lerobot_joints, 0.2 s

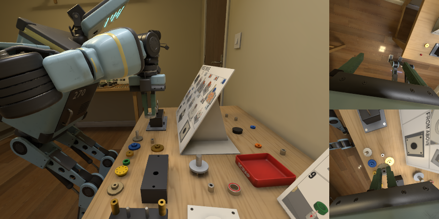R joints 118 53 -72 111 -88 104 -30, 486 -263 133, 0 0 -100, 100 -4 0, 14. L joints 136 66 -74 109 105 -114 47, 448 363 248, 0 0 -100, 0 -100 0, 110. Torso joints 307. Base. Camera 570 -757 297, -6 95 -30, 100 5 -5
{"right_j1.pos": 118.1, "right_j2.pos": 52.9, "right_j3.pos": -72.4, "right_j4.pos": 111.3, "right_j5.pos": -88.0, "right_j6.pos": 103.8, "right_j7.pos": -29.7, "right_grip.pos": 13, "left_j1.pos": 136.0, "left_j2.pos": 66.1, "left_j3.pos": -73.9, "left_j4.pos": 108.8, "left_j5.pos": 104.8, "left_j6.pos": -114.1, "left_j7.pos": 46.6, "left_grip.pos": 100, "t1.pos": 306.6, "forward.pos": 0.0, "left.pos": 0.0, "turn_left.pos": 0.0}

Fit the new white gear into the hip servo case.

{"right_j1.pos": 121.3, "right_j2.pos": 47.1, "right_j3.pos": -75.1, "right_j4.pos": 111.0, "right_j5.pos": -86.5, "right_j6.pos": 102.8, "right_j7.pos": -24.3, "right_grip.pos": 8, "left_j1.pos": 136.2, "left_j2.pos": 66.0, "left_j3.pos": -73.8, "left_j4.pos": 108.7, "left_j5.pos": 104.9, "left_j6.pos": -114.2, "left_j7.pos": 46.6, "left_grip.pos": 100, "t1.pos": 305.3, "forward.pos": 0.0, "left.pos": 0.0, "turn_left.pos": 0.0}
